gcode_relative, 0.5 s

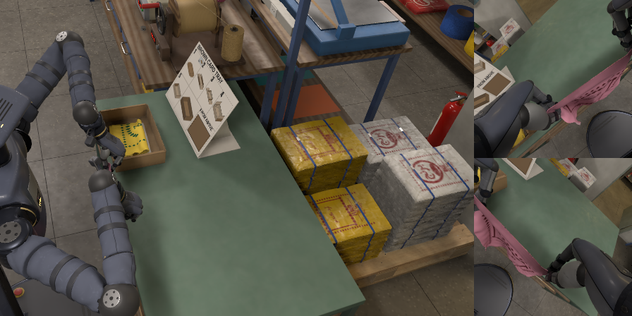R 347 -130 1071, -27 4 -96, 95 18 -26, 0, tips 13 37 126, 17 51 125, 7 48 126, -10 43 56, -22 42 51. L 344 71 1071, -28 -6 -96, -95 16 27, 0, tips 17 -43 124, 25 -51 126, 6 -45 124, -10 -43 56, -22 -42 51. Base. Camera 245 -1033 2270, 31 62 -72, 93 -34 11

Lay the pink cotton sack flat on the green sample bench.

T1 G91 G1 X70.1 Y0.8 Z-49.4 A0.1 B-6.5 C0.3 S0.0
T2 G91 G1 X70.0 Y1.0 Z-49.2 A0.4 B-6.7 C-0.1 S0.0
